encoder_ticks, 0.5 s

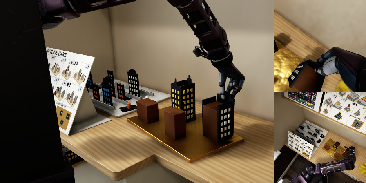R joints 68 130 -127 78 -77 22 -145, -67 -662 141, -5 22 -97, 1 -97 -22, 0, tips 13 31 105, 21 43 106, 5 44 105, -8 35 50, -18 34 45. Torso joints 771. Base. Camera -805 -21 486, 87 -39 -31, -43 -90 -8
2817,3528,599,2935,1169,2303,399,0,13,31,105,21,43,106,5,44,105,-8,35,50,-18,34,45,771,0,0,2048

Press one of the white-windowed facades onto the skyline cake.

2826,3522,584,2930,1166,2294,403,0,13,40,102,19,39,104,5,41,104,-8,35,50,-18,34,45,771,0,0,2048
